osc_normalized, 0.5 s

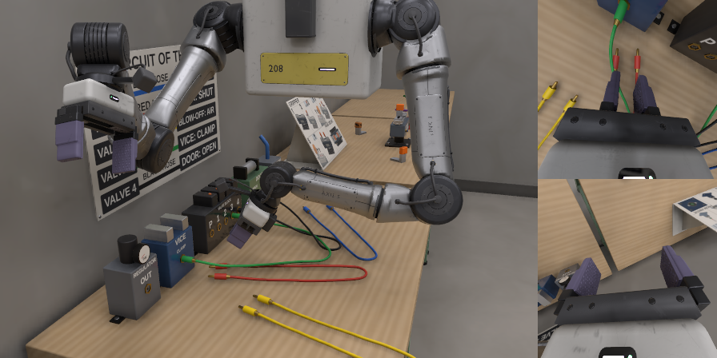R 636 -133 392, 44 20 -87, 90 -9 43, 94. L 249 -107 98, 16 -55 -82, -96 -28 0, 24. Base. Camera 1179 352 585, -88 -36 -32, -37 93 -2

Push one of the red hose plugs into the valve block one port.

[0.000, 0.000, 0.000, 0.000, 0.000, 0.000, -1.00, 0.113, 0.022, -0.038, 0.000, 0.000, 0.000, 0.50, 0.000, 0.000, 0.000]
